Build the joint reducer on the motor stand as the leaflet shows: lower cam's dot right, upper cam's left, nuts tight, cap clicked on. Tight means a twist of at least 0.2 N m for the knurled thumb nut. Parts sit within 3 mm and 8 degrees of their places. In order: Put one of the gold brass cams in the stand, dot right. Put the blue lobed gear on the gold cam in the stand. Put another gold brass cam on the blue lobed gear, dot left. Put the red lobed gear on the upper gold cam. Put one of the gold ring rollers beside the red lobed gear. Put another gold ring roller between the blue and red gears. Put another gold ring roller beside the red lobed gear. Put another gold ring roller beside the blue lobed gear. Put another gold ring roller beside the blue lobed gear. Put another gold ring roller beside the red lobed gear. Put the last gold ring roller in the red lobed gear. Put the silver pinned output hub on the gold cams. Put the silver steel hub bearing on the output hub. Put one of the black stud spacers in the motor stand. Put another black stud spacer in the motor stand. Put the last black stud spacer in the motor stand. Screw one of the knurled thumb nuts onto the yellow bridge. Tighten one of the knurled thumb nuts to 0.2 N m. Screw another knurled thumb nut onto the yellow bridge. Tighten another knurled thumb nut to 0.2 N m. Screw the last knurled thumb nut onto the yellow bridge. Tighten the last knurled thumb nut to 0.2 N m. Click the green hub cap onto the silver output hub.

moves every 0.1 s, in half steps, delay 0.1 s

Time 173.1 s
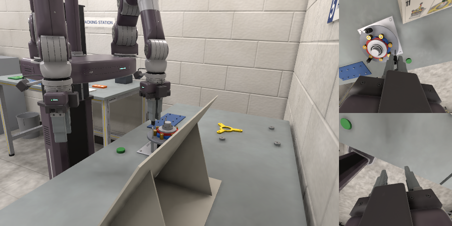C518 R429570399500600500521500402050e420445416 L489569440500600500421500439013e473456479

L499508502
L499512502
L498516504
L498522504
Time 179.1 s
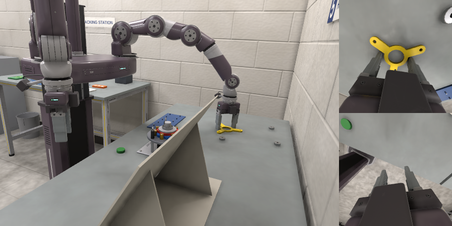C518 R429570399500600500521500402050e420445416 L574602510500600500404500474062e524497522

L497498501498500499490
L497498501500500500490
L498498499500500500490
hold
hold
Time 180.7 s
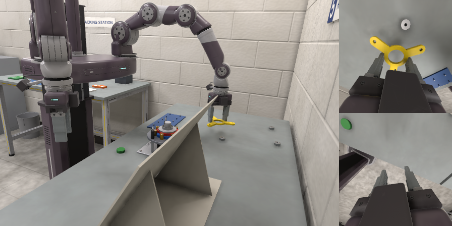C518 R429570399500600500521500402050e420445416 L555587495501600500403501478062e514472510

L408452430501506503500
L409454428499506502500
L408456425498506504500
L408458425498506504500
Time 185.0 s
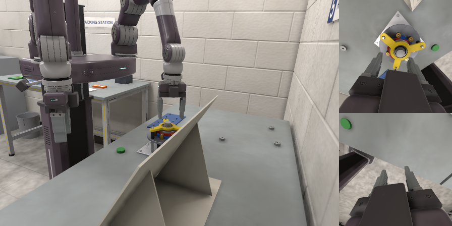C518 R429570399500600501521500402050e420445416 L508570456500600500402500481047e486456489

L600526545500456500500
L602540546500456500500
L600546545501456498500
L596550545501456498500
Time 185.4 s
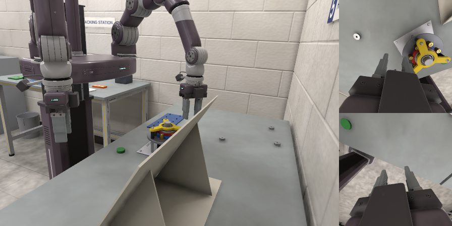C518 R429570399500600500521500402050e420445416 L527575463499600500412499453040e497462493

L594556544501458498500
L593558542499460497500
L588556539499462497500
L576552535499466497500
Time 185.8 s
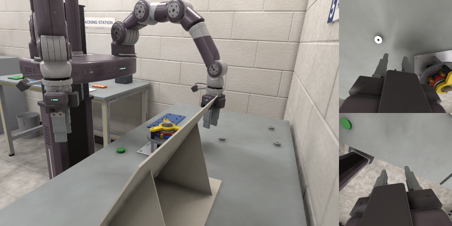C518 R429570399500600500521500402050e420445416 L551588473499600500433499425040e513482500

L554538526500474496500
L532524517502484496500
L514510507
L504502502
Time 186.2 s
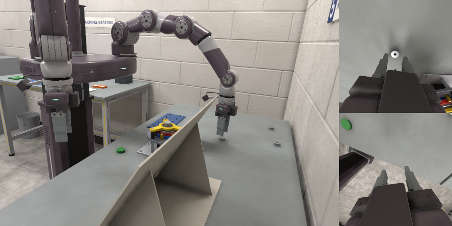C518 R429570399500600500521500402050e420445416 L562596478499600500447500415040e517491502

hold
hold
hold
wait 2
L497504501498492499500
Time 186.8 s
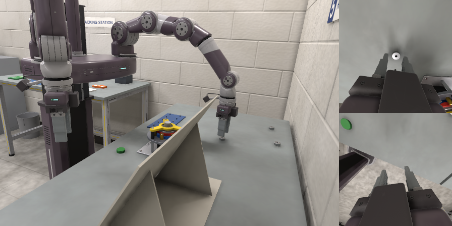C518 R429570399500600500521500402050e420445416 L562596478500600500447500415040e517491502

L498508499498484499500
L499514497500482500500
L499518497500482500500
L497522501
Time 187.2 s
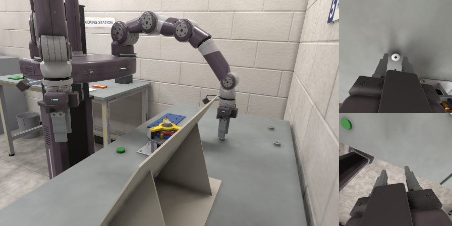C518 R429570399500600500521500402050e420445416 L562598477500600500457500410040e517495502

L499520502
L499512502
hold
hold
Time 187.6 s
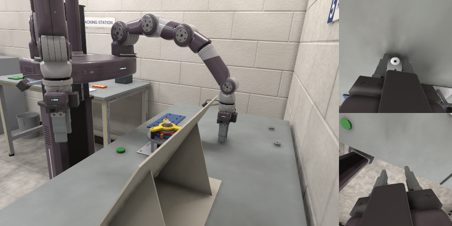C518 R429570399500600500521500402050e420445416 L562602477500600500459500409040e517498502

L497498501500500500460
hold
hold
hold
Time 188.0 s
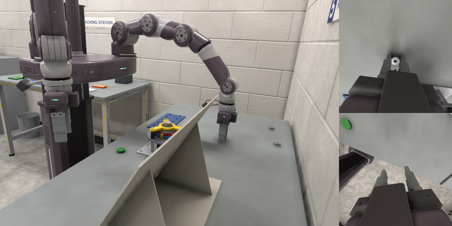C518 R429570399500600500521500402050e420445416 L562602477500600500459500409025e517498502

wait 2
L497488501500498500500
L494476499500492500500
L483466489500476500500
L470460480500456500500
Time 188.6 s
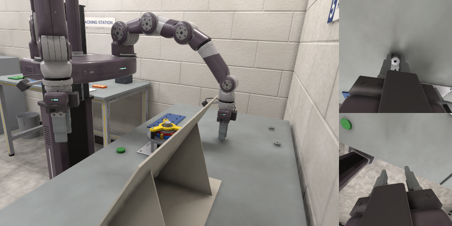C518 R429570399500600500521500402050e420445416 L560598476500600500467500405025e516493501

L455452470500436500500
L444448460500420500500
L437448456499412502500
L435450455499410502500
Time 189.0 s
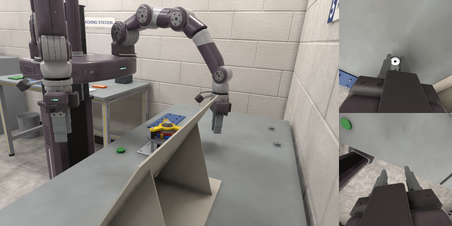C518 R429570399500600500521500402050e420445416 L549588468501600499524499403025e509480496

L437454456501408503500
L438456454501408503500
L437458456500408500500
L437462456500408500500
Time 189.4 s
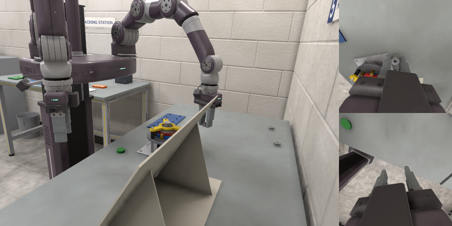C518 R429570399500600500521500402050e420445416 L535578458501600500581499441025e500470490

L435464455499408502500
L437468456499412502500
L446478461500422500500
L456488468500434500500
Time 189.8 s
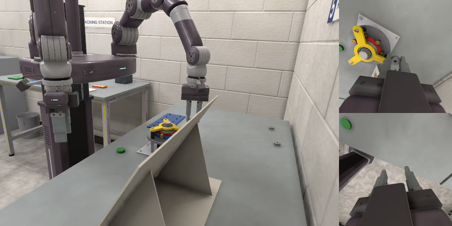C518 R429570399500600500521500402050e420445416 L522572448500600500600500503025e492464486

L466496478500450500500
L476502485500466500500
L486508493500480500500
L493510496497490501500
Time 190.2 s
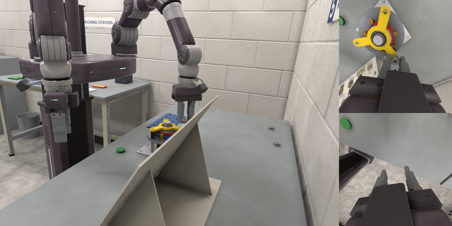C518 R429570399500600500521500402050e420445416 L516573444500600500595500531025e488464483

L497506501
L498500504500500500500
hold
L501498503
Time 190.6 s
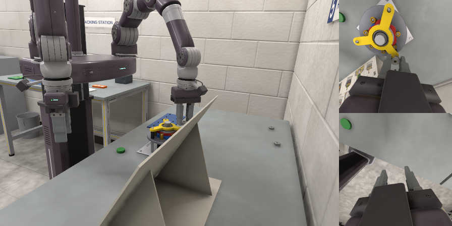C518 R429570399500600500521500402050e420445416 L516574444500600500595500532025e489465483

hold
hold
hold
hold
L499502502500490500500
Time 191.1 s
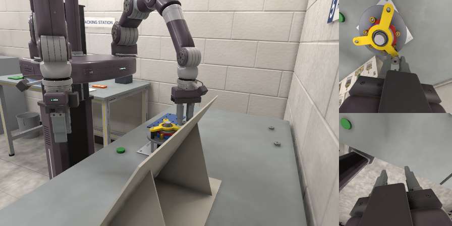C518 R429570399500600500521500402050e420445416 L516574444500600500595500532025e489465483

L499506502500482500500
L499510502500488500500
L498512504
hold
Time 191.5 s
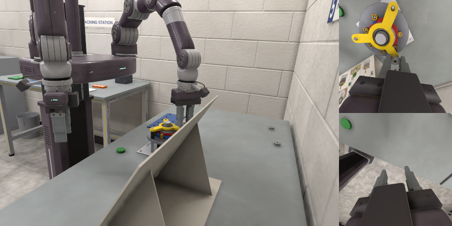C518 R429570399500600500521500402050e420445416 L516576444499600501592500540025e489467482

L502502501
hold
hold
L500500500498550499500
L500500500498600499500
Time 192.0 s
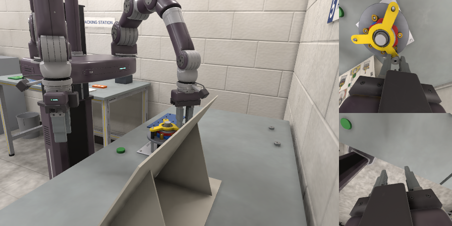C518 R429570399500600500521500402050e420445415 L516576444500600500597500526025e489467482

L500500500498616499500
L500500500499618502500
L500500500499620502500
L500500500497620501500
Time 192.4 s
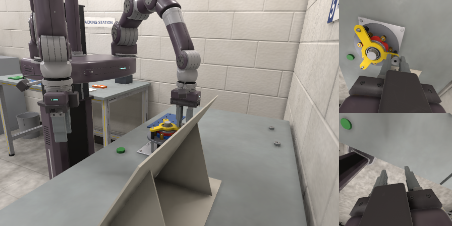C518 R429570399500600500521500402050e420445416 L516576444500600500581500441025e489467482

L500500500499620502500
L499500502500620500500
L499500502498618499500
L499500502499618502500
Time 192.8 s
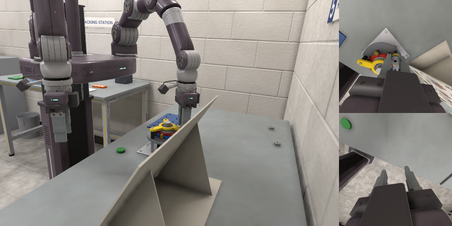C518 R429570399500600500521500402050e420445415 L516576444500600500504500400025e489467482

L499500502499618502500
L499500502500618500500
L499500502500618500500
L499500502499618502500
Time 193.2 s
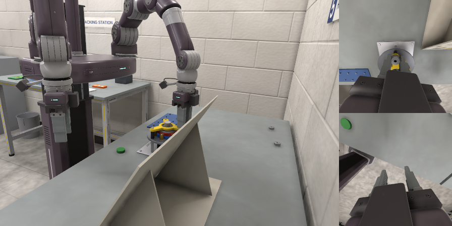C518 R429570399500600500521500402050e420445416 L516576444500600500424500435025e489467482

L499500502499618502500
L499500502500618500500
L499500502500618500500
L499500502499618502500
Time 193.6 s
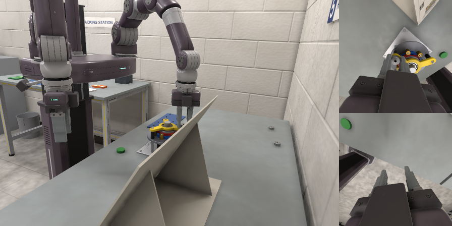C518 R429570399500600500521500402050e420445416 L516576444500600500402500519025e489467482

L499500502499618502500
L499500502500616500500
L501500503500616500500
L501500503500618500500
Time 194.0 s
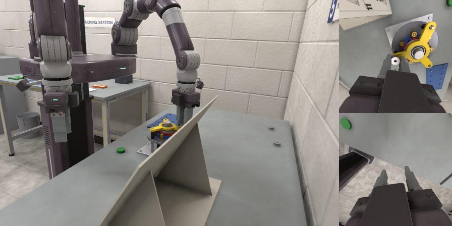C518 R429570399500600500521500402050e420445416 L516576444500600500454500589025e489467482

L501500503500618500500
L501500503499618502500
L502500501499618502500
L502500501498610499500
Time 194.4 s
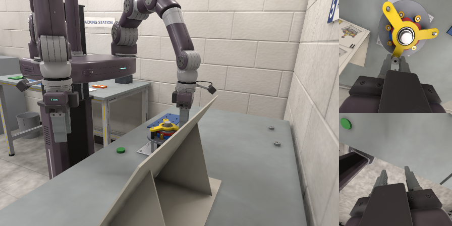C518 R429570399500600500521500402050e420445416 L516576444500600500530500595025e489467482

L500500500498568499500
hold
hold
hold
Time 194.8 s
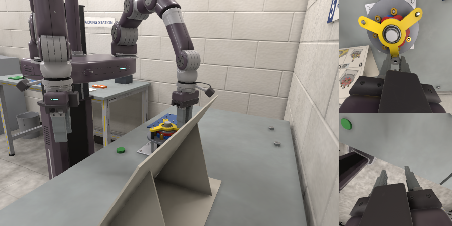C518 R429570399500600500521500402050e420445416 L516576444500600500566500575025e489467482

L502500501500500500510
L502500501500500500507
hold
hold
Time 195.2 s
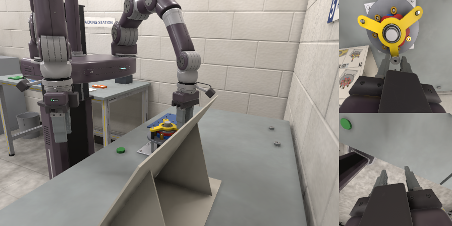C518 R429570398500600501521501402050e420445416 L516577444500600500567500575032e489468482

L498496504498472499500
L498498504498424499500
L498498504500394500500
L499500502500384500500
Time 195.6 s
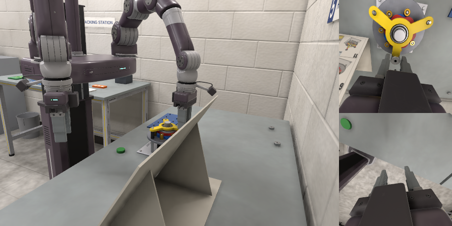C518 R429570399500600500521500402050e420445416 L516576444500600500524500597032e489467482

L499500502500382500500
L498498504500382500500
L498498504501382498500
L499500502501382498500
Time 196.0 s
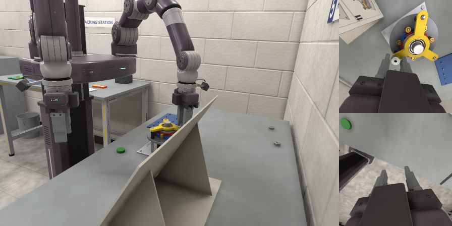C518 R429570399500600500521500402050e420445416 L516577444500600500439500579032e489467482

L499500502500382500500
L499498502500382500500
L501498503500384500500
L500498504500384500500
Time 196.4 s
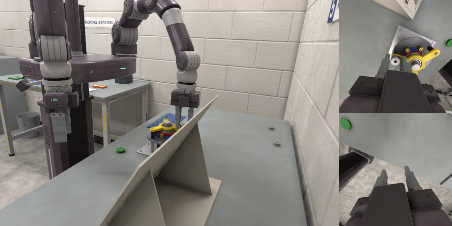C518 R429570399500600500521500402050e420445416 L516577444500600500400500501032e489468482

L498498504500382500500
L499498502500382500500
L499500502500382500500
Re499500502 L499500502500382500500e505496496
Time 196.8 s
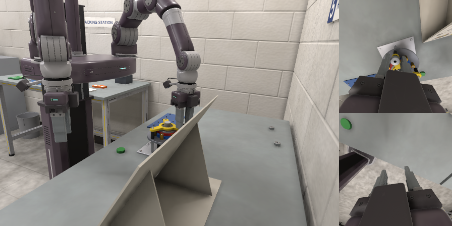C518 R429570399500600500521500402050e420445416 L516577444500600500429500430032e489468482

L499498502500382500500
L501498503501382498500
L500498504501384498500
L499498502498384499500
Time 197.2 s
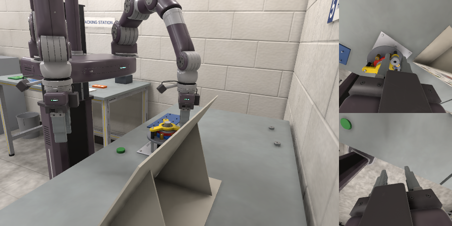C518 R429570399500600501521500402050e420445416 L516577444500600501511501401032e489467481

L499498502498382499500
L499498502500382500500
L499498502501382498500
L499500502501382498500
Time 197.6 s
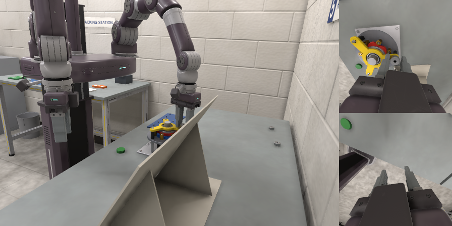C518 R429570399500600500521500402050e420445416 L516577444500600500590500456032e489467481

L499498502498384499500
L500498504498382499500
L500498504500408500500
L498500504500458500500
